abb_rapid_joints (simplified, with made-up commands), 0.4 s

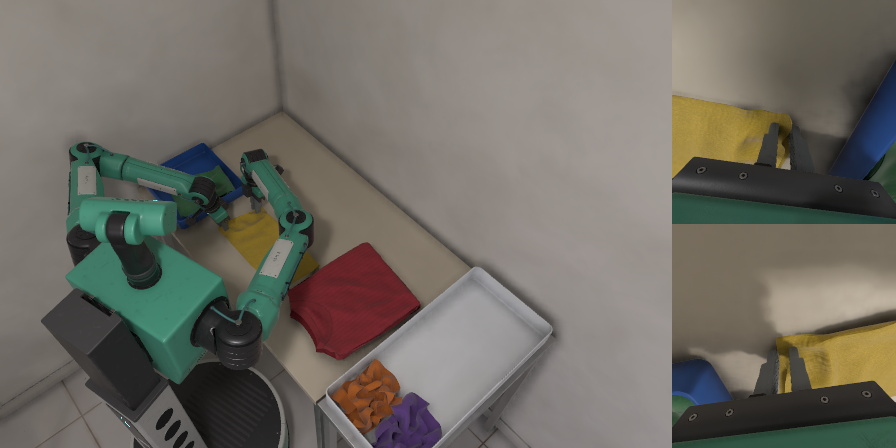R joints 80 -13 -94 48 -87 88 78, 613 164 15, -18 -2 -98, -30 -95 7, 14. L joints 78 54 -97 123 -112 72 55, 489 211 14, 16 -9 -98, 30 95 -4, 14. Torso joints 603. Base. Camera -299 -758 1543, 52 33 -79, 54 -84 0
T_ROB_R: MoveAbsJ [80.2,-12.5,-94.4,47.5,-87.3,87.7,78.1], v10, fine, tool0;
T_ROB_R: g_MoveTo 14.1;
T_ROB_L: MoveAbsJ [78.5,54.4,-97.2,123.1,-112.2,72.4,54.9], v10, fine, tool0;
T_ROB_L: g_MoveTo 14.4;
Set_torso [602.8];
Set_base [0.0,0.0,0.0];

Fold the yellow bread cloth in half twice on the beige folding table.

T_ROB_R: MoveAbsJ [80.1,-13.0,-94.8,46.4,-87.0,88.9,77.6], v20, fine, tool0;
T_ROB_R: g_MoveTo 8.6;
T_ROB_L: MoveAbsJ [78.0,54.3,-97.0,122.9,-111.8,71.4,54.4], v10, fine, tool0;
T_ROB_L: g_MoveTo 8.3;
